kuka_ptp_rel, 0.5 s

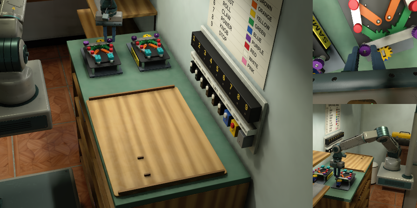R joints -79 56 -63 99 57 63 102, 476 325 83, 0 0 -100, -96 27 0, 23. Torso joints 480. Base. Camera 126 -1375 1038, 26 76 -60, 95 -30 3

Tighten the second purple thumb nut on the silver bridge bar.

PTP_REL {A1 -0.53, A2 0.68, A3 -0.93, A4 0.26, A5 1.05, A6 0.51, A7 7.79}
GRIP(0.3)
